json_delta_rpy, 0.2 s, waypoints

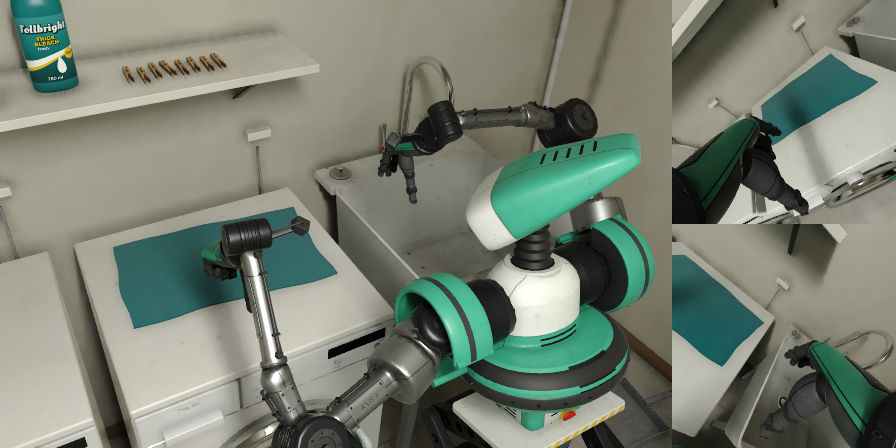R 424 76 270, 0 0 -100, 100 0 0, 96, tips 15 -12 123, 21 106 124, 4 100 125, -13 104 122, -28 104 103. L 331 482 217, 0 0 -100, -100 0 0, 72, tips 15 12 123, 15 -106 124, 6 -43 74, -10 -40 67, -21 -39 60. Camera -478 749 996, 69 -40 -60, -48 -88 3

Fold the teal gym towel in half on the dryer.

{"right": {"position": {"x": 0.0, "y": 0.0, "z": -0.1}, "grip": 0.77, "index": {"index_x": -5.0, "index_y": 0.0, "index_z": 0.0}, "middle": {"middle_x": 2.0, "middle_y": -55.0, "middle_z": -38.0}, "ring": {"ring_x": 2.0, "ring_y": -63.0, "ring_z": -33.0}, "little": {"little_x": 6.0, "little_y": -54.0, "little_z": -4.0}}, "left": {"position": {"x": 0.2, "y": 0.1, "z": -0.4}, "grip": 0.74, "thumb": {"thumb_x": -0.1, "thumb_y": -0.3, "thumb_z": 0.1}, "index": {"index_x": 0.2, "index_y": -0.1, "index_z": 0.4}, "middle": {"middle_x": 0.0, "middle_y": 0.0, "middle_z": -0.2}, "ring": {"ring_x": 0.0, "ring_y": -0.1, "ring_z": -0.7}, "little": {"little_x": 0.2, "little_y": 0.0, "little_z": -0.2}}}
